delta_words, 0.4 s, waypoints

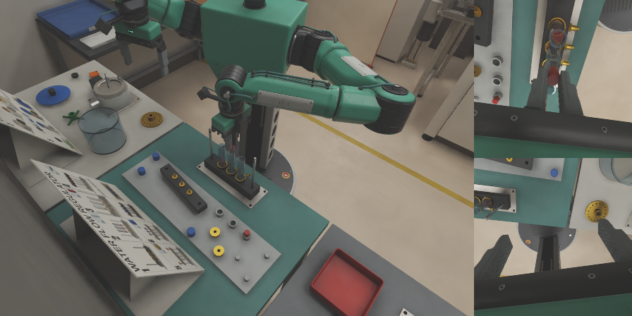R -240 466 742, 0 100 0, -91 0 42, 110. L -4 648 625, 0 100 0, 67 0 75, 15. Camera 826, 2 75 66, 100 -2 0

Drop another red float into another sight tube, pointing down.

R right 0 tipaway 0 L down 16 close 15
